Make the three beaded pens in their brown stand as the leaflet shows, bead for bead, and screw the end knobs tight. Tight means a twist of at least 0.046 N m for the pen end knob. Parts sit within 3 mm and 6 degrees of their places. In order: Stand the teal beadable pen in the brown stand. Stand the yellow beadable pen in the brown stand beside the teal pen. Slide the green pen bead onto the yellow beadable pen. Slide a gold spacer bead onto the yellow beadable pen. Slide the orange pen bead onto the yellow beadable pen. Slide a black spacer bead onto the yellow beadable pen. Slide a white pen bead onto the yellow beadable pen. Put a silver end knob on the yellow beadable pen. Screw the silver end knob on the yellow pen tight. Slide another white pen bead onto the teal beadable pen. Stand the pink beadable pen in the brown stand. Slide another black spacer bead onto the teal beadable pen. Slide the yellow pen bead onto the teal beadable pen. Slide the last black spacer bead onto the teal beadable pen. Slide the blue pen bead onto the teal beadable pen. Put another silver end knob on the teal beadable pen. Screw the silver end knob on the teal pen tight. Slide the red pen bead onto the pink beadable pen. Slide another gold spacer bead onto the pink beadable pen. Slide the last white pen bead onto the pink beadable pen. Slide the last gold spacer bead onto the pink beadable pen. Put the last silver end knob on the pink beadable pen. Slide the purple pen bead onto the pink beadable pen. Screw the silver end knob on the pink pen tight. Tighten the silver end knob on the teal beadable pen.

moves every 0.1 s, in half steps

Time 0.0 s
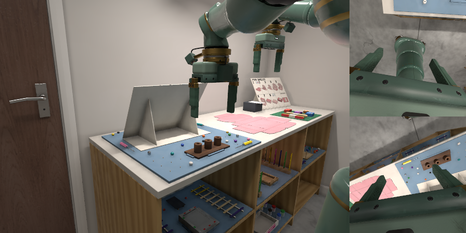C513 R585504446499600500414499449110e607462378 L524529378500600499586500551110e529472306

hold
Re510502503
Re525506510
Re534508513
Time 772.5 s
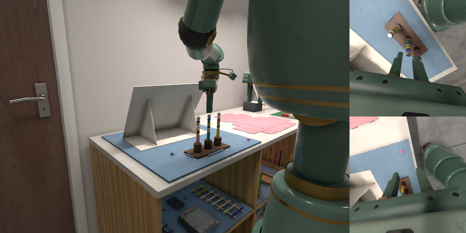C513 R588537470500600499563499422040e636497419 L535543452499600501475500403024e513476382

L501516497
L501514497
L499516496
L499516496
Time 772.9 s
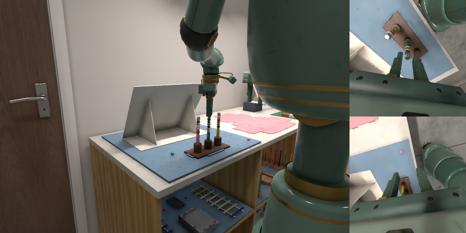C513 R588537470500600499563499422040e636497419 L535547451499600500475500403024e514477382

L499510498
hold
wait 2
L500500500
L501502502
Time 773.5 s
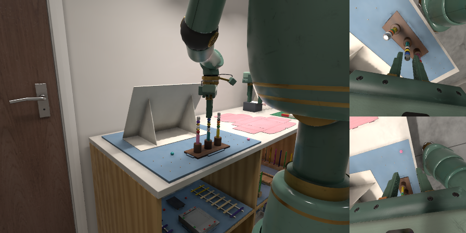C513 R588537470500600499563499422040e636497419 L535548451499600501475500403024e515477382

hold
hold
hold
L499498498500500500497
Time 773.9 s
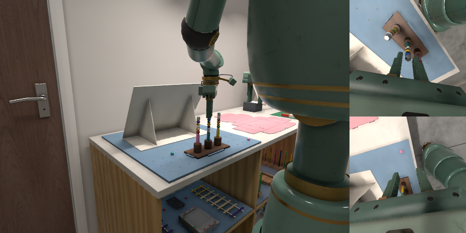C513 R588537470500600499563499422040e636497419 L535548452499600501475500403024e515476382

L499498498500500500497
L500500500500500500497
hold
L502498499500500500497
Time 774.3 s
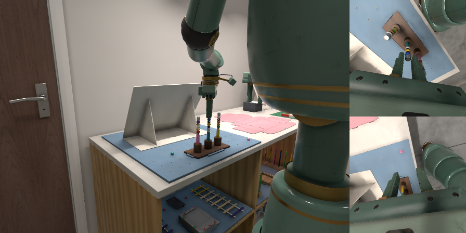C513 R588537470500600499563499422040e636497419 L535548452499600501475500403018e515476382

hold
L499500498500500500497
hold
L500500500500500500497
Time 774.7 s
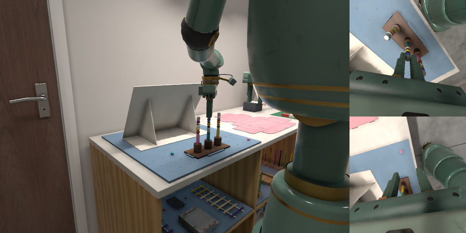C513 R588537470500600499563499422040e636497419 L535548451499600500475500403013e515476382

hold
L500500500500500500497
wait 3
L500500500500502500500
L499500498500506500500
L501500497500508500500
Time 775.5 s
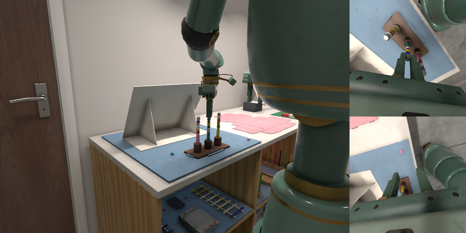C513 R588537470500600499563499422040e636497419 L535548452499600500474500403013e515476383

L502500499500510500500
L500500500500510500500
L500500500500510500500
L500500500500508500500
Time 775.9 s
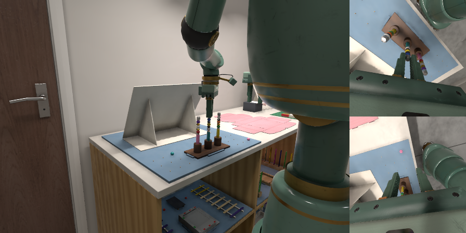C513 R588537470500600499563499422040e636497419 L535548451499600500466500406013e515476383

hold
hold
hold
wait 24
L500500500500504500500
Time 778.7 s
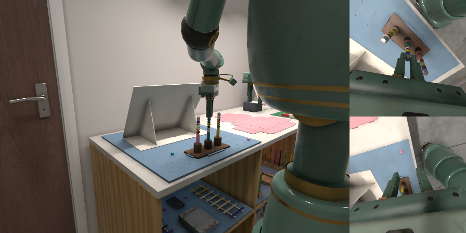C513 R588537470500600499563499422040e636497419 L535548451499600500465500406012e515476383

L500500500500508500500
L500500500500510500500
L500500500502508499500
hold
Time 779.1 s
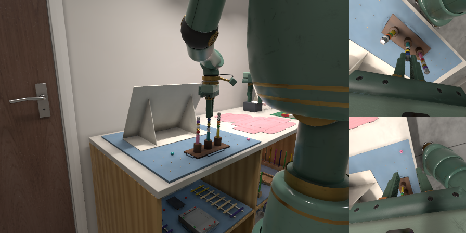C513 R588537470500600499563499422040e636497419 L535548452500600501459501409012e515476383

L499500498500502500500
hold
hold
hold
hold
hold
hold
hold
hold
hold
hold
hold
hold
L500500500
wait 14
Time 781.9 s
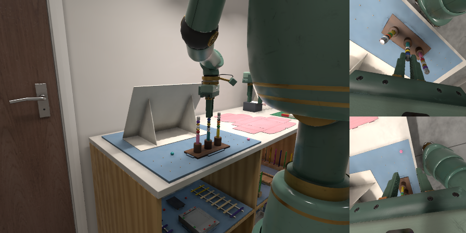C513 R588537470500600499563499422040e636497419 L535548451500600501459500409012e515476383

L500500500500504500500
L500500500500506500500
L500500500500508500500
L500500500500508500500
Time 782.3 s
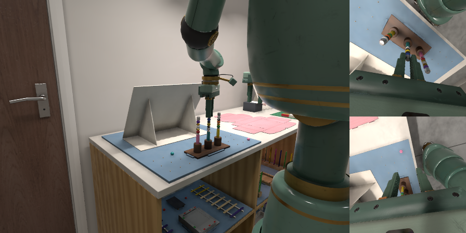C513 R588537470500600499563499422040e636497419 L535548452500600500455500411012e515476383

hold
hold
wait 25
L499500498500502500500
L499500498500504500500
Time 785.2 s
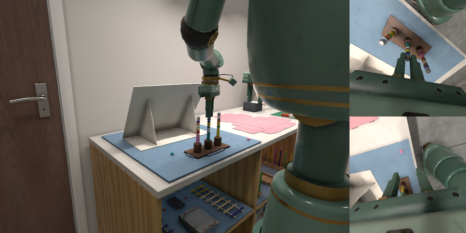C513 R588537470500600499563499422040e636497419 L535548451500600500453500412012e515476383

L500500500500506500500
L500500500500506500500
hold
hold
hold
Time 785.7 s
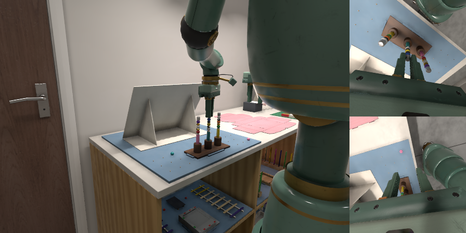C513 R588537470500600499563499422040e636497419 L535548451500600500451500413012e515476383

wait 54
L500500500500500500514
hold
hold
hold
hold
hold
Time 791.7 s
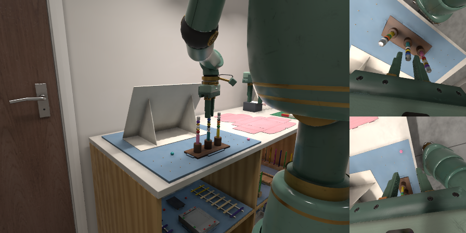C513 R588537470500600499563499422040e636497419 L535548452500600500451500413026e515476383

L499496498
L499492498
L500484500
L500478500
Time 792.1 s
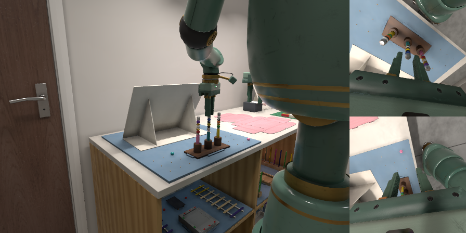C513 R588537470500600499563499422040e636497419 L535545452500600500451500413026e514476383

L496472495
L491468486500500500505
L479470471
L468472458
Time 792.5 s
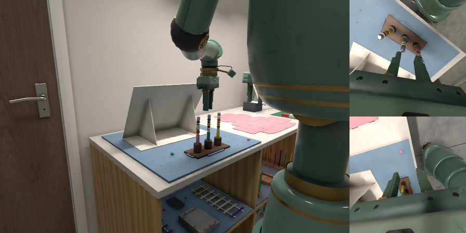C513 R588537470500600499563499422040e636497419 L533540449500600501451501413031e508478379

L455474446
L444474437
L435478432
L431482431498500501503
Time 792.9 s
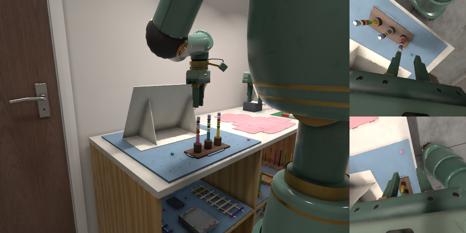C513 R588537470500600499563499422040e636497419 L520534434499600501451501413031e495483367

L430488429
L431490431497500499503
L434492432
L431492431
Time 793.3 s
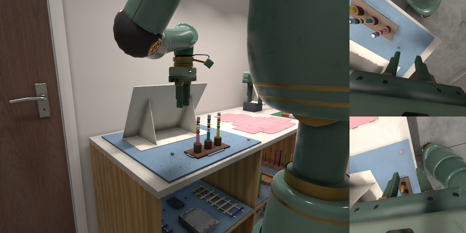C513 R588537470500600499563499422040e636497419 L506531420500600501451501413036e482483352

L428494428
L426494429498500501503
L426496429
L429494432
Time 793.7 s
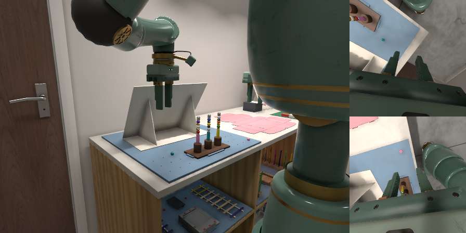C513 R588537470500600499563499422040e636497419 L490530405499600501451500413039e471479336

L436494438e473478429
L444494450
L460496465
L477498478500500500504
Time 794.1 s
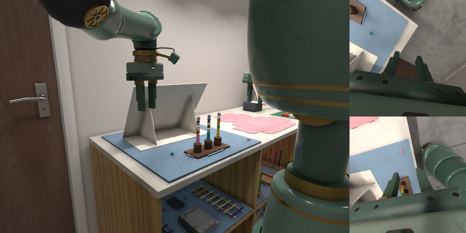C513 R588537470500600499563499422040e635497419 L479529395500600501451500413039e466475323

hold
L499500496500500500497
hold
hold
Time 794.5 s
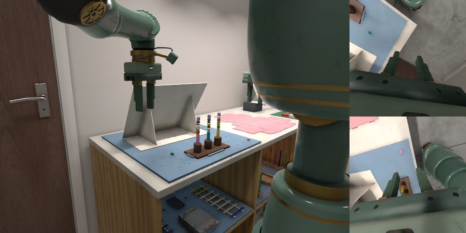C513 R588537470500600499563499422040e635497419 L479529394500600501451501413040e466474322

hold
hold
hold
hold
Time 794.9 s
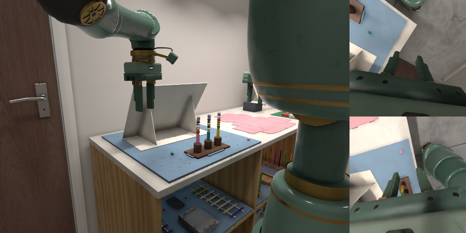C513 R588537470500600499563499422040e635497419 L479529394500600501451500413040e466474322

hold
hold
hold
hold
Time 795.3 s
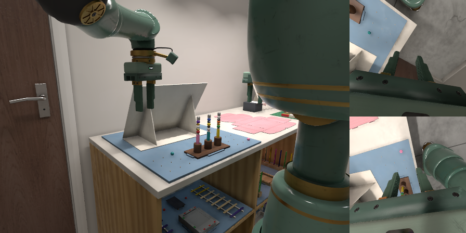C513 R588537470500600499563499422040e635497419 L479529394500600501451500413040e466474322

done
